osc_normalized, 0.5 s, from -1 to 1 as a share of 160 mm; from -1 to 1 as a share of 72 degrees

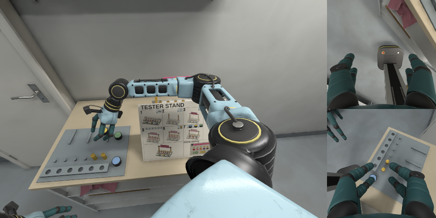R 513 -135 211, 18 57 -80, 95 -30 1, 32, tips 19 -24 131, 19 24 131, -19 24 131, -19 -24 131. L 383 150 119, 0 0 -100, 0 -100 0, 112, tips 19 66 131, 19 -66 131, -19 -66 131, -19 66 131. Base. Head -50 45. Camera 106 -64 667, 45 -55 -70, -77 -64 0

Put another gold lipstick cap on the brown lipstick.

[0.270, 0.233, -0.521, -0.041, 0.011, 0.160, 0.43, 0.000, 0.000, 0.000, 0.000, 0.000, 0.000, 0.000, 0.000, 0.000, 0.000, 0.000, 0.000, 0.000, 0.002, 0.000, 0.000, 0.000, 0.000, -1.00, 0.000, 0.000, 0.000, 0.000, 0.000, 0.000, 0.000, 0.000, 0.000, 0.000, 0.000, 0.000, 0.000, 0.000, 0.000, 0.000, 0.000]
